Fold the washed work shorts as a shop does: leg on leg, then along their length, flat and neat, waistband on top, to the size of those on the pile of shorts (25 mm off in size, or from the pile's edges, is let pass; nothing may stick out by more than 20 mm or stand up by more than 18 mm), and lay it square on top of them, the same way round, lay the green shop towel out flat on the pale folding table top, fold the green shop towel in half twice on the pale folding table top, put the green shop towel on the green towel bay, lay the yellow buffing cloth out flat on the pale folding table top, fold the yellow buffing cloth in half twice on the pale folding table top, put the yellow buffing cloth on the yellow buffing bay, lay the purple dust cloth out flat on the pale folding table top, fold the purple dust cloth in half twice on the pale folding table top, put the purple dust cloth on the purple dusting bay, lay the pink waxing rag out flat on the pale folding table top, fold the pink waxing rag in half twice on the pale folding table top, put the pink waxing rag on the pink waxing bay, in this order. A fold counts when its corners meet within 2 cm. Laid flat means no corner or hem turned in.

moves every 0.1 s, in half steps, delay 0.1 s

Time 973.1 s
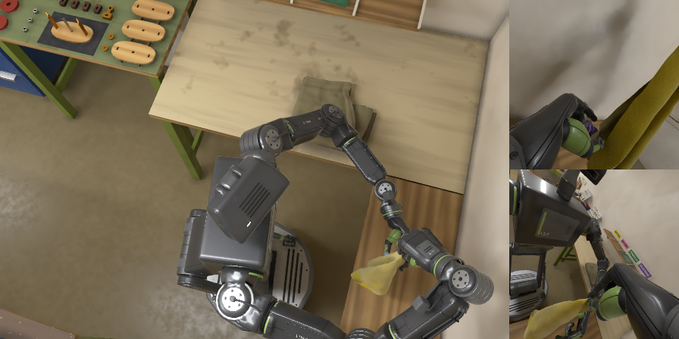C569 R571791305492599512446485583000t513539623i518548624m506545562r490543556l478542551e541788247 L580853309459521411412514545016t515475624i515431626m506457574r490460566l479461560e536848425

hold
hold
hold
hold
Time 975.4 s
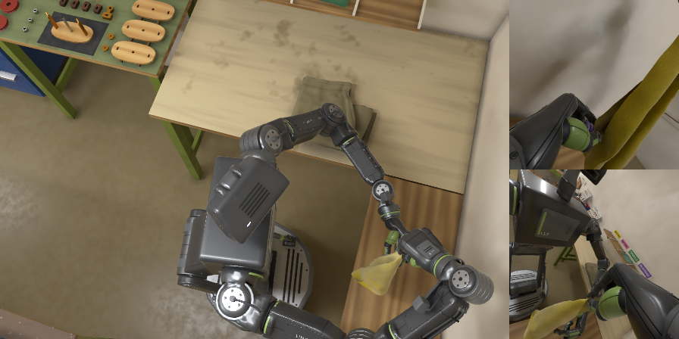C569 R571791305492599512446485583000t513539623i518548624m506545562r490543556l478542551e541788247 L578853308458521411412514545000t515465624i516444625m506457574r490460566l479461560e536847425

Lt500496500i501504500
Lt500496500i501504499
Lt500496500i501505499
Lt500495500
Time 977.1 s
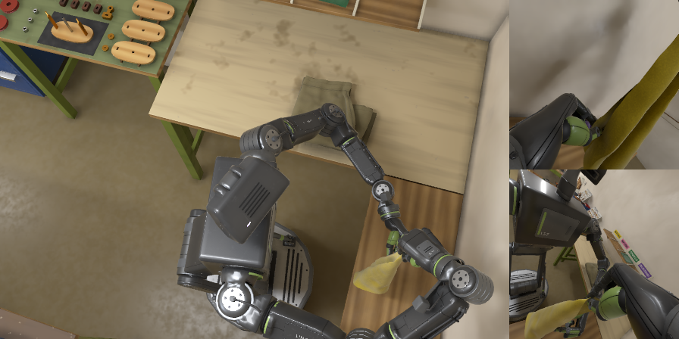C569 R571791305492599512446485583000t513539623i518548624m506545562r490543556l478542551e541788247 L578853308459521411412514545000t515459625i518448626m506456567r490460559l479461554e536847425

Lm500500497
Lm500499498r500499499l500499499
Lr499499499
Lm500499499l500499499
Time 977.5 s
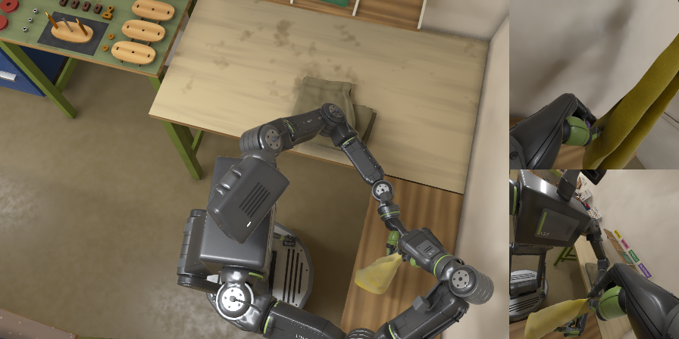C569 R571791305492599512446485583000t513539623i518548624m506545562r490543556l478542551e541788247 L578853308459521411412514545000t515459625i518448626m506456563r490459557l479459552e536847425

Lr500499499
Lr500499499
Lr500498499
hold
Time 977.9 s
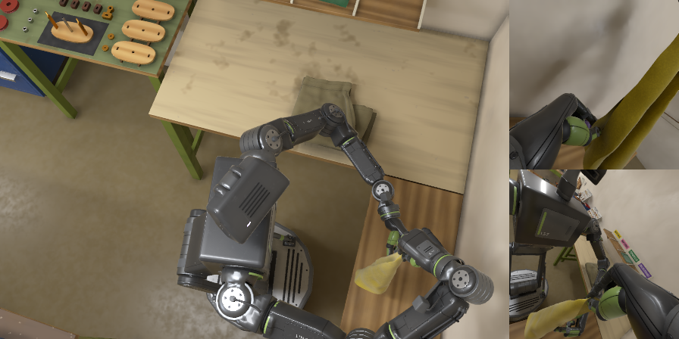C569 R571791305492599512446485583000t513539623i518548624m506545562r490543556l478542551e541788247 L578853308459521411412514545000t515459625i518448626m506455563r490458556l478458551e536847425

L500494504
R496500500 L507486516502498498500
R496502498 L515476529506496496500
R496502496 L524464543510496496500
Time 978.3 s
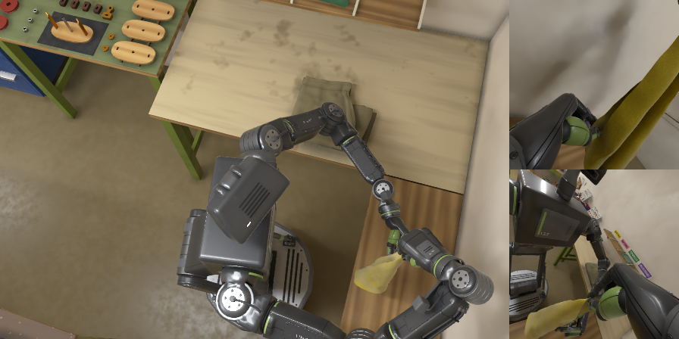C569 R571791305492599512446485583000t513539623i518548624m506545562r490543556l478542551e541789247 L578852310459521411411514544000t514459625i518448626m506455563r490457556l478458551e536846427

R496502496 L528456553512496493500e512438538
R496506496498500498500 L529452557514496493500
R496508494 L525448559516494493500
R494508492500502500500 L517444557522492491500
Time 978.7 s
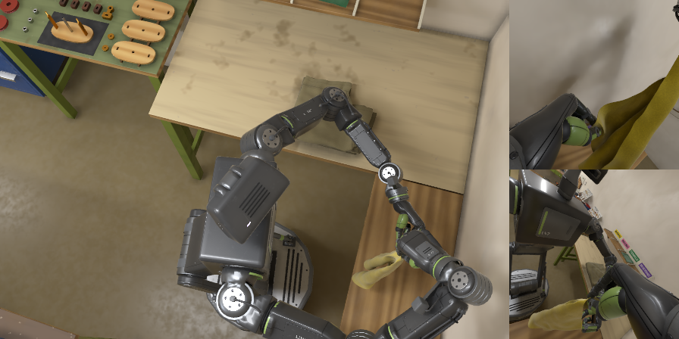C569 R571792305493599511446487583000t513539623i518548624m506545562r490543556l478542551e541790246 L586843322464532412410514542000t514459625i518448626m506455563r490457556l478458551e537830437

R494512490500506500500 L511440558526490491500
R494516490500506500500 L507440556526490493500
R491518488500506500500 L506442552528490493500
R491518484500506500500 L504442546528492491500
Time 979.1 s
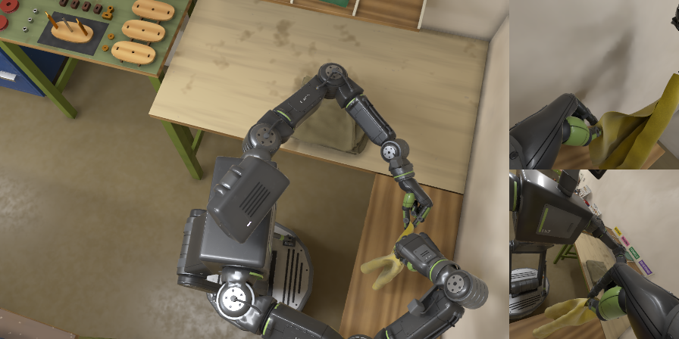C569 R570795303493599511448487584000t513539623i518548624m506545562r490543556l478542551e540792243 L589833334472547416408513538000t514459625i518448626m506455563r490457556l478458551e535814444

R493518482500506500500 L500438540528490491500
R493520484500506500500 L493438530528490493500e486440511
R491520486500506500500 L487438519528492493500
R493524486500508500500 L484438505528492493500
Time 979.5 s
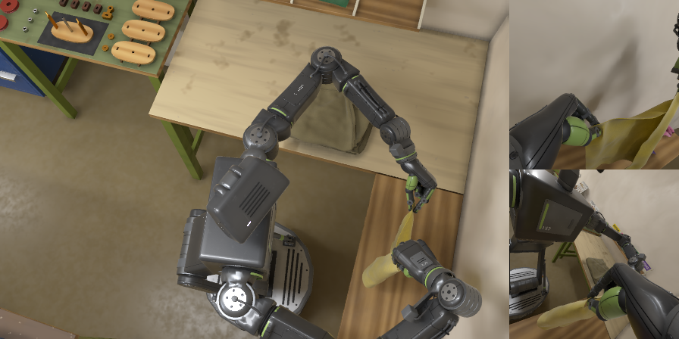C569 R569800300493599511453487587000t513539623i518548624m506545562r490543556l478542551e537797237 L589819344482566427406511533000t514459625i518448626m506455563r490457556l478458551e531798449

R495524486502510500500 L486438497530492495500
R495524486502510500500e485514475 L488442495530492497500
R495526486500510500500 L488442497528492495500
R493526488500510500500 L488446499528490495500
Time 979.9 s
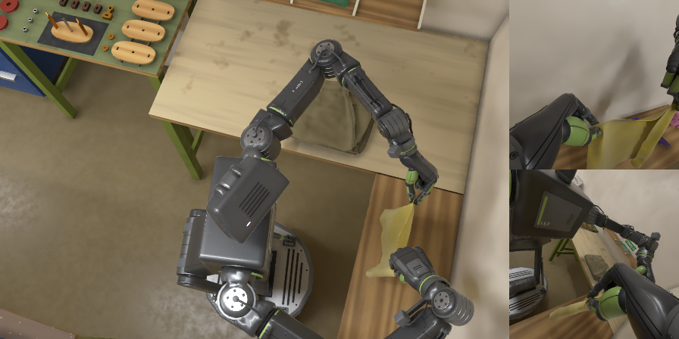C569 R568805298494599513458486590000t513539623i518548624m506545562r490543556l478542551e535800233 L587809345488580441405508530000t514459625i518448626m506455563r490457556l478458551e533790446

R494526490500512500500 L486450499528490495500
R494524490500512500500 L486452497526492495500
R496522492500508500500 L486458497522494497500
R496518492500506500500 L488466499518496499500
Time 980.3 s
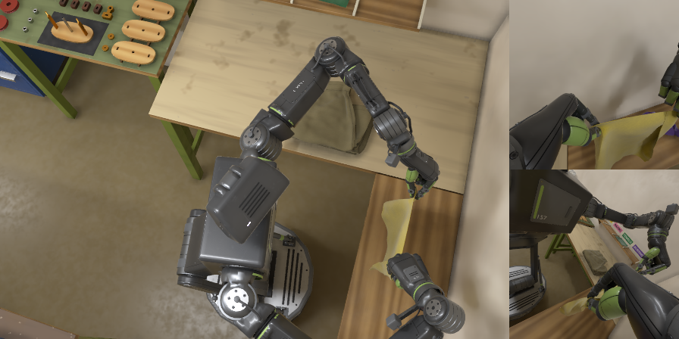C569 R568811296495599513466486593000t513539623i518548624m506545562r490543556l478542551e532804228 L585799345495590457403507524000t514459625i518448626m506455563r490457556l478458551e535780440

R498510496 L492476500512496499500
R498504498500502500500 L496486502506498498500
hold
hold
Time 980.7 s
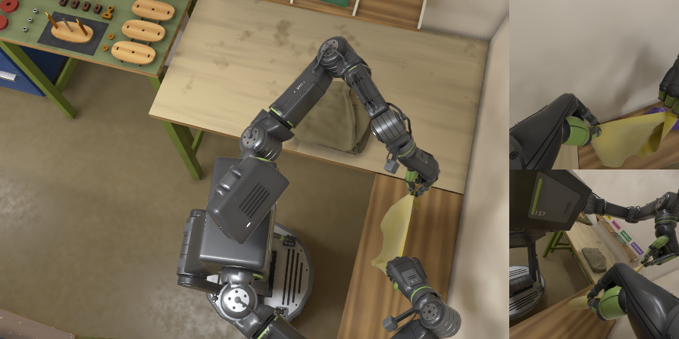C569 R568814295495599513468486594000t512539623i518548624m506545562r490543556l478542551e530805227 L584794345497594465403505522000t514458625i518448626m506455563r490457556l478458551e536774436

Rt504507498
hold
hold
hold
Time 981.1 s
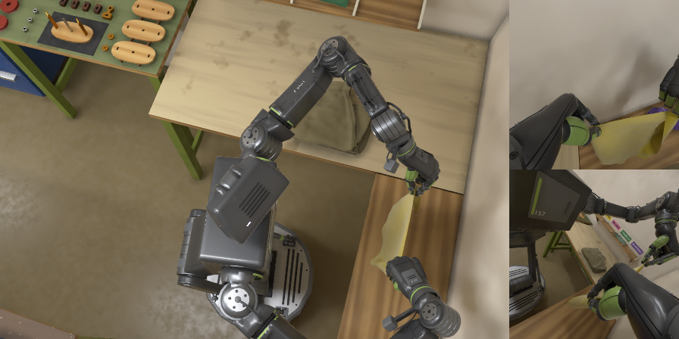C569 R568814295495599513468486594000t512539623i518548624m506545562r490543556l478542551e530805227 L584794345497594466403506522000t514458625i518448626m506455563r490457556l478458551e536774436

hold
hold
hold
hold
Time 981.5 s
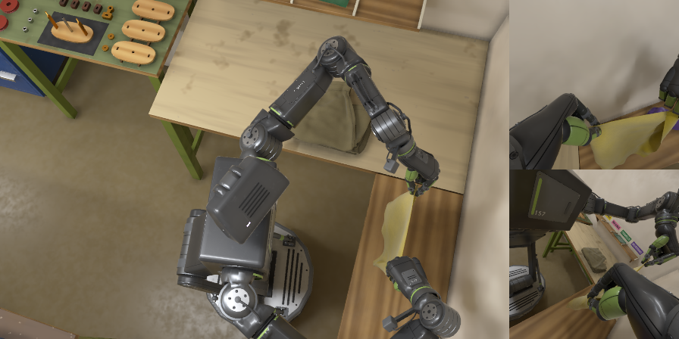C569 R568814295495599513468486594000t512539623i518548624m506545562r490543556l478542551e530805227 L584794345497594466403506522000t514458625i518448626m506455563r490457556l478458551e536774436

hold
hold
hold
hold
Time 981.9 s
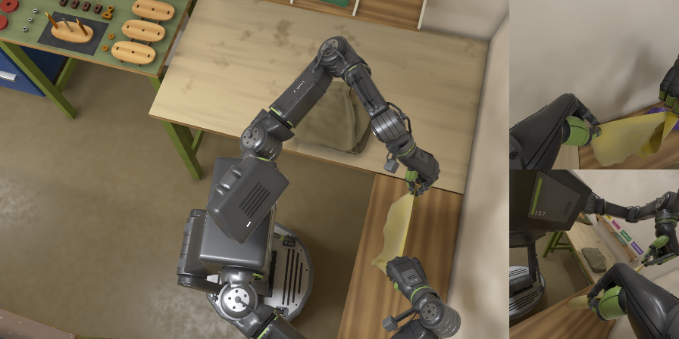C569 R568814295495599513468486594000t512539623i518548624m506545562r490543556l478542551e530805227 L584794345497594465403506522000t514458625i518448626m506455563r490457556l478458551e536774436

hold
hold
hold
hold
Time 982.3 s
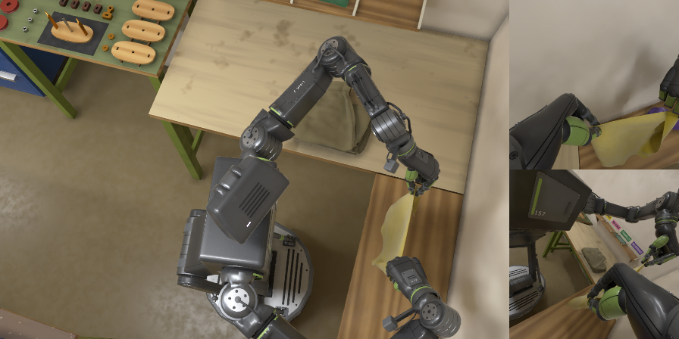C569 R568814295495599513468486594000t512539623i518548624m506545562r490543556l478542551e530805227 L584794345497594465403506522000t514458625i518448626m506455563r490457556l478458551e536774436

hold
hold
hold
hold
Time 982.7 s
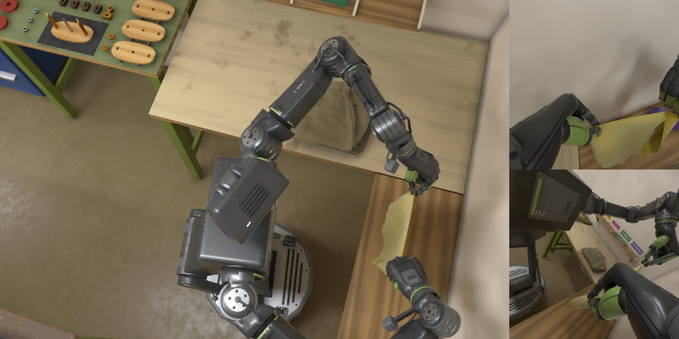C569 R568814295495599513468486594000t512539623i518548624m506545562r490543556l478542551e530805227 L584794345497594465403506522000t514458625i518448626m506455563r490457556l478458551e536774436

hold
hold
hold
hold
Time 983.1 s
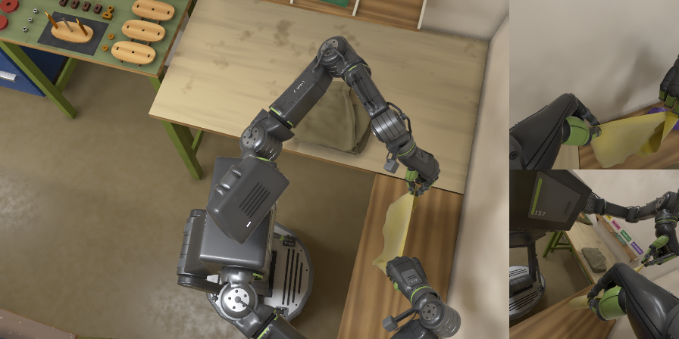C569 R568814295495599513468486594000t512539623i518548624m506545562r490543556l478542551e530805227 L584794345497594465403506522000t514458625i518448626m506455563r490457556l478458551e536774436

hold
hold
hold
hold
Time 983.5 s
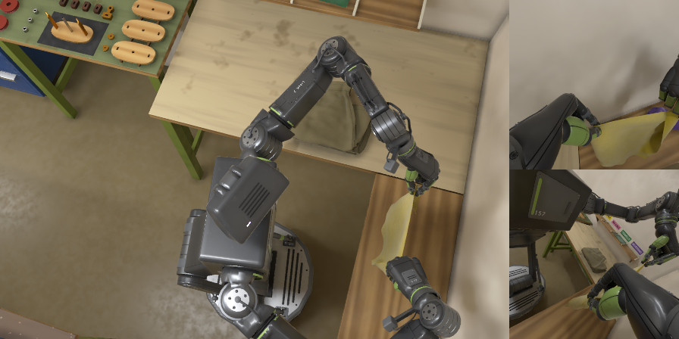C569 R568814295495599513468486594000t512539623i518548624m506545562r490543556l478542551e530805227 L584794345497594465403506522000t514458625i518448626m506455563r490457556l478458551e536774436

hold
hold
hold
hold
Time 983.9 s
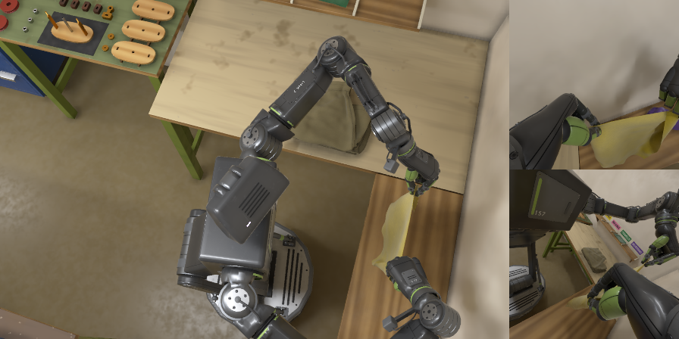C569 R568814295495599513468486594000t512539623i518548624m506545562r490543556l478542551e530805227 L584794345497594465403506522000t514458625i518448626m506455563r490457556l478458551e536774436

R498506502 L496496494502500500500
R500516508 L493492488504500502500e503484486
R503528514500502498500 L491488480506498502500
R503538518 L489484472508498502500
R503542518 L487484471510496502500
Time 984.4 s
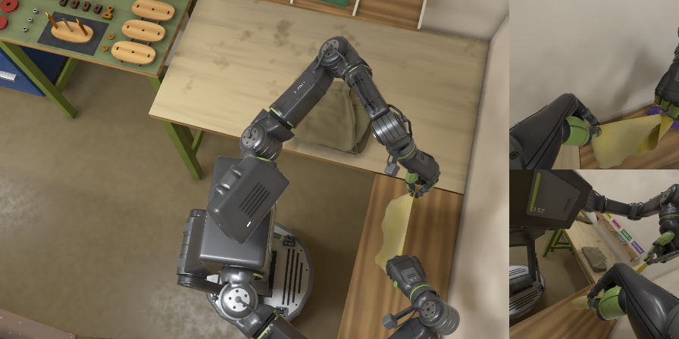C569 R568818297496599513469486594000t512539623i518548624m506545562r490543556l478542551e530807227 L583793343497595468403504522000t514458625i518448626m506455563r490457556l478458551e537771434

R503544518 L487484471510496502500
R503542520e502516506 L489486470510498502500
R503538520 L491486472510498502500
R503530516 L493488478508498502500
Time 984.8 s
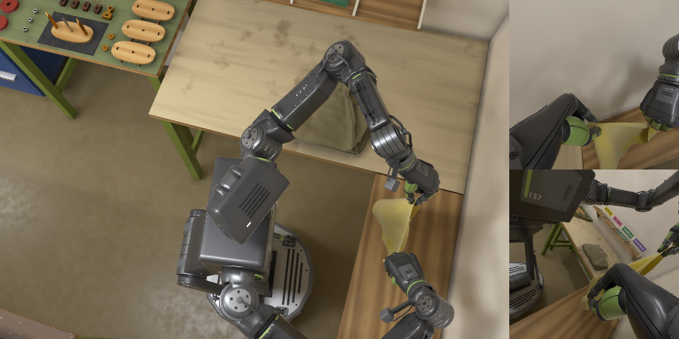C569 R570828301496599513469486594000t512539623i518548624m506545562r490543556l478542551e531813228 L581790336496597476402501520000t514458625i518448626m506455563r490457556l478458551e540764424

R501522512 L493490486506498500500
L494492494
R498502502
hold
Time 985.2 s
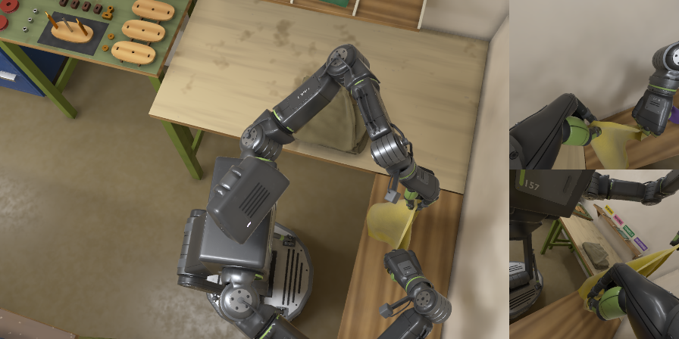C569 R570832303496599513469486594000t512539623i518548624m506545562r490543556l478542551e531814229 L580789333496598480402500519000t514458624i518448626m506455563r490457556l478458551e541762421

hold
hold
hold
hold
